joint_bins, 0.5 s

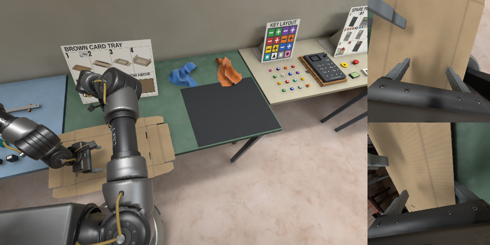R joints 97 -1 -129 67 -73 47 54, 494 -115 824, -49 -7 -87, 86 11 -50, 108. L joints 97 -4 -110 126 -61 -26 133, 352 -49 843, 19 -31 -93, -98 -14 -15, 92. Torso joints 677. Base. Camera 85 -363 1606, 47 -9 -88, -12 -99 4

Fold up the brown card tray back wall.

128 129 129 129 128 127 128 250 89 177 138 105 181 135 38 229 128 128 128 128
